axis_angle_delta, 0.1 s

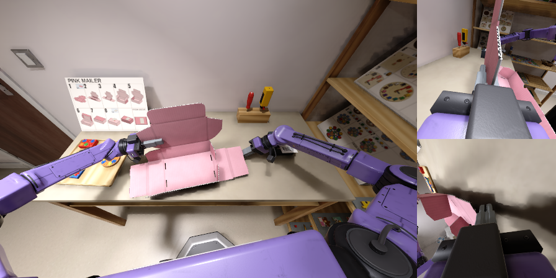R 489 -251 27, 13 70 -70, 2 -71 -70, 4. L 531 125 169, 3 -100 5, -100 -3 -1, 7. Base. Camera 126 -13 624, 63 -11 -77, -17 -99 0

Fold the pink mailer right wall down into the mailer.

right position: -0.4 0.2 0.6; gripper: 0.7
left position: 0.1 0.0 -0.9; rotation: 0.00 0.02 1.00 0.5; gripper: 0.0
